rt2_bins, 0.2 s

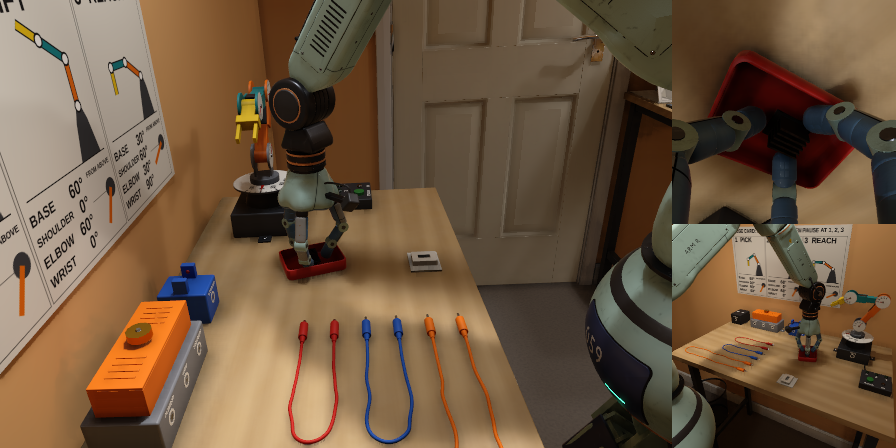R 436 -237 25, 2 0 -100, 96 29 2, 30, tips 0 -22 146, 20 12 146, -20 12 146. Base. Camera 371 509 433, 3 -90 -43, -100 0 -6

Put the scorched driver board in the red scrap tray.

0 128 128 130 128 128 128 200 128 127 128 128 128 128 128 128 128 128 128 128
